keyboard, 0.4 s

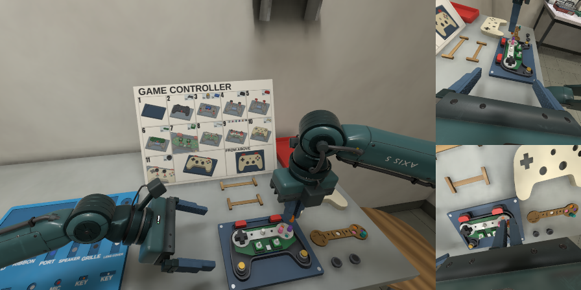R 166 374 265, 1 100 0, 98 -1 18, 7. L -29 388 220, 85 50 14, 16 0 -99, 110. Base. Head 0 36. Camera 450, 0 58 81, 100 0 0

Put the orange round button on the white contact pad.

R> a11 f14 s1 x2
